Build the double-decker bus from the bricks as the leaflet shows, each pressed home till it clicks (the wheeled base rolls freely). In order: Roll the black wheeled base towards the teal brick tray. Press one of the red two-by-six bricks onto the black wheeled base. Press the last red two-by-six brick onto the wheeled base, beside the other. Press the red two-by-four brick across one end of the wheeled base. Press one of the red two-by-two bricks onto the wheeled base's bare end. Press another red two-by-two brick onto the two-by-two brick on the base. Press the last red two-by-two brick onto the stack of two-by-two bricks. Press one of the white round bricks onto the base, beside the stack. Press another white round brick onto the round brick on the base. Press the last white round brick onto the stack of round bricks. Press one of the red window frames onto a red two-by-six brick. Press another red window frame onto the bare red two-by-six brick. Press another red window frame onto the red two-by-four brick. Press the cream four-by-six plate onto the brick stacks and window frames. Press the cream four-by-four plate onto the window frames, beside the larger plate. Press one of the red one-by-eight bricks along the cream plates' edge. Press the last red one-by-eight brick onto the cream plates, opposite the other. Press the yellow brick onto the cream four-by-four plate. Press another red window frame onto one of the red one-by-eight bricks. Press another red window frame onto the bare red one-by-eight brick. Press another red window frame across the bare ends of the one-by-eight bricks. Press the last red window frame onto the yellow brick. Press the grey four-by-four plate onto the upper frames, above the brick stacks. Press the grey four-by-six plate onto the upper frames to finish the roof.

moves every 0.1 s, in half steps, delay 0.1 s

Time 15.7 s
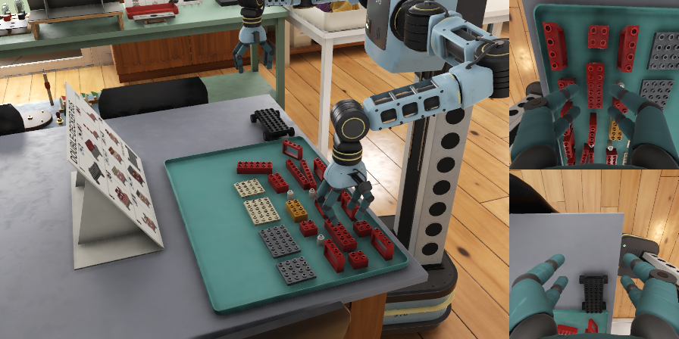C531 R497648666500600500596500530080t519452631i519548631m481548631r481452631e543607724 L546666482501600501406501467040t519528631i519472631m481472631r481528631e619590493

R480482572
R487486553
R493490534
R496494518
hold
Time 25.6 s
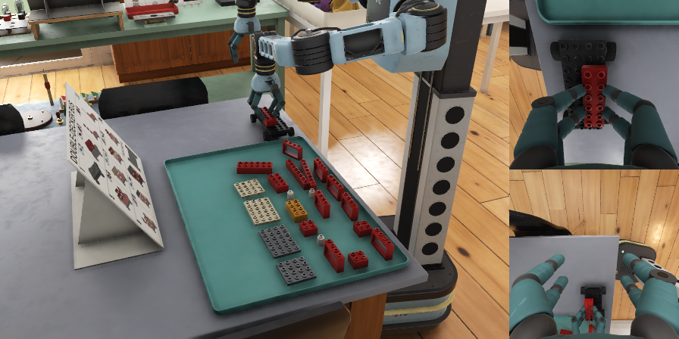C531 R493645679500600501596500529080t519452631i519548631m481548631r481452631e548603730 L506671620501600501405502469018t519517630i519483630m481483630r481518630e534600550

hold
hold
hold
L502500496
hold
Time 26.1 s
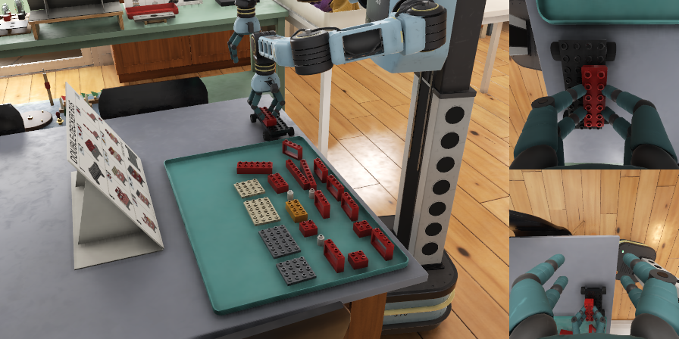C531 R493645679500600501596500530080t519452631i519548631m481548631r481452631e548603730 L506671621502600501405502469018t519517630i519483630m481483630r481518630e534600550

hold
hold
hold
L501502498
L501506498
L501512498
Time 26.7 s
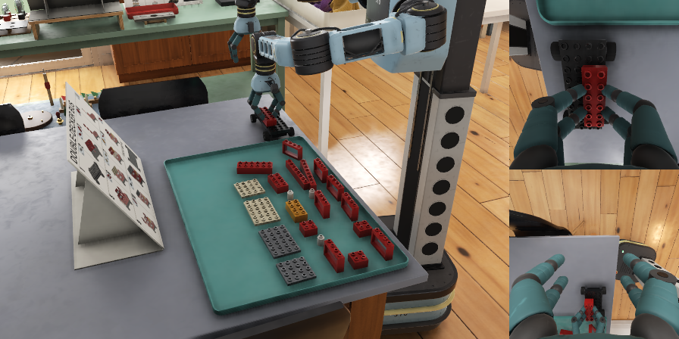C531 R493645679500600501596500530080t519452631i519548631m481548631r481452631e548603730 L506671620502600501405502469018t519517630i519483630m481483630r481518630e534600550

L501514498
hold
L502516496
hold
hold
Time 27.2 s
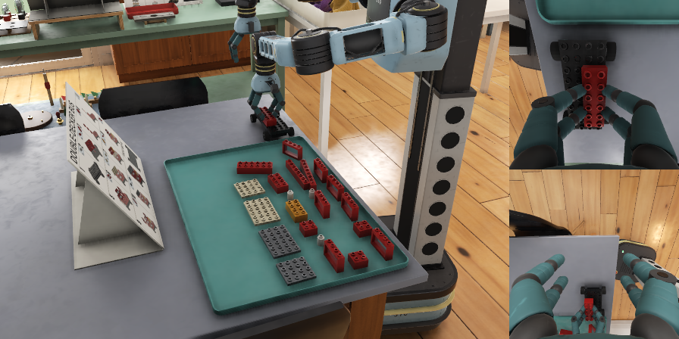C531 R493645679500600501596500529080t519452631i519548631m481548631r481452631e548603730 L506671621501600501405502469018t519517630i519483630m481483630r481517630e534600550

hold
Lt500479491i500532483m500532483r500468483
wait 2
L502518496
L502522496
L502524496
hold
L502526496
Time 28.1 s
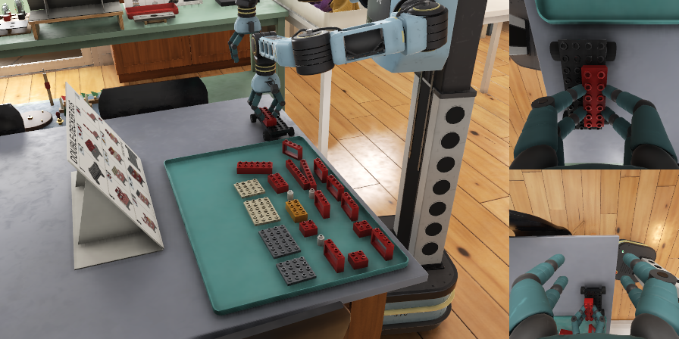C531 R493645679499600501596500530080t519452631i519548631m481548631r481452631e548603730 L506671620501600501405501469018t519517630i519483630m481483630r481517630e534600550

hold
L502526496
L502528496
hold
hold
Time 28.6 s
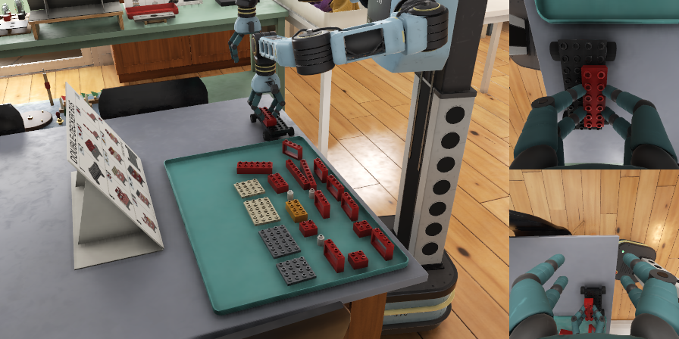C531 R493645679499600501596500529080t519452631i519548631m481548631r481452631e548603730 L506671621501600501405501469018t519517630i519483630m481483630r481517630e534600550

hold
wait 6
L502530496
hold
hold
hold
